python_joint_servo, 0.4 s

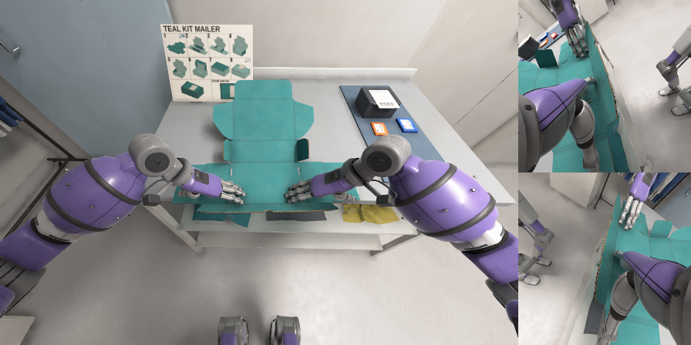R joints 42 46 -30 115 64 -84 -37, 385 -186 837, -5 -23 -97, 21 95 -24, 96, tips -5 -27 113, 26 143 97, 4 155 101, -18 145 97. L joints 48 45 -39 115 63 -81 -33, 386 150 835, -4 23 -97, -18 96 23, 96, tips -20 22 109, 26 -144 96, -1 -155 100, -18 -145 97. Torso joints 451. Base. Head 0 54. Camera 150 0 1326, 58 0 -81, 0 -100 0
right.servo_j([0.731, 0.807, -0.527, 2.008, 1.124, -1.458, -0.650])
right.gripper.move(0.096)
right.move_thumb(-0.005, -0.027, 0.113)
right.move_index(0.026, 0.143, 0.097)
right.move_middle(0.004, 0.155, 0.101)
right.move_ring(-0.018, 0.145, 0.097)
left.servo_j([0.833, 0.777, -0.681, 2.009, 1.101, -1.421, -0.574])
left.gripper.move(0.096)
left.move_thumb(-0.020, 0.022, 0.109)
left.move_index(0.026, -0.144, 0.096)
left.move_middle(-0.001, -0.155, 0.100)
left.move_ring(-0.018, -0.145, 0.097)
torso.move(0.451)
base.move(0.000, 0.000, 0.000)
head.move(0.001, 0.951)

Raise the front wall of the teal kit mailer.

right.servo_j([0.682, 0.828, -0.524, 2.081, 1.090, -1.448, -0.581])
right.move_thumb(-0.006, -0.028, 0.112)
right.move_index(0.030, 0.146, 0.092)
right.move_middle(0.004, 0.160, 0.093)
right.move_ring(-0.018, 0.145, 0.098)
left.servo_j([0.831, 0.795, -0.687, 2.022, 1.114, -1.435, -0.598])
left.move_thumb(-0.020, 0.024, 0.108)
left.move_index(0.027, -0.142, 0.098)
left.move_middle(0.012, -0.151, 0.105)
left.move_ring(-0.017, -0.145, 0.097)
head.move(0.003, 0.950)
